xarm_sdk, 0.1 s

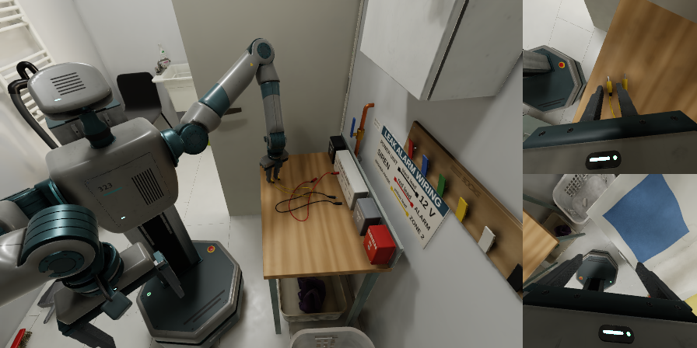R 512 -100 349, 0 0 -100, 0 -100 0, 128. L 130 559 30, -21 2 -98, 13 99 0, 32. Base. Camera 816 -8 848, -60 44 -66, 65 76 -8
right.set_servo_cartesian([512.4, -100.5, 348.5, 179.9, 0.1, 0.0])
right.set_gripper_position(850)
left.set_servo_cartesian([130.4, 559.0, 29.6, -179.8, -12.0, 172.4])
left.set_gripper_position(209)
base.move(0.0, 0.0, 0.0)

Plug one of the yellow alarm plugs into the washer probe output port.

right.set_servo_cartesian([512.1, -100.8, 348.6, 180.0, 0.0, 0.0])
left.set_servo_cartesian([129.5, 558.7, 17.6, -179.9, -12.0, 172.4])
